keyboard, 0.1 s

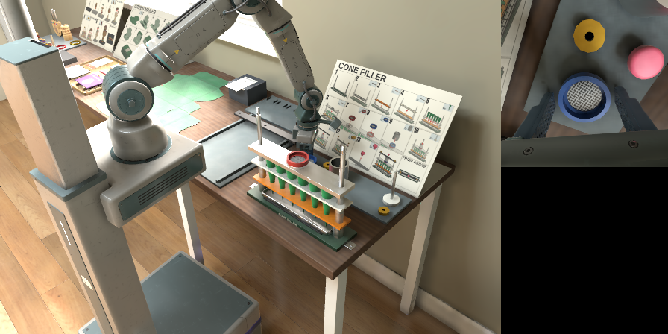R 127 804 1159, 0 100 0, -30 0 -95, 68. Base. Camera 832, -4 58 81, 100 7 0

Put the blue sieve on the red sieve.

> x40
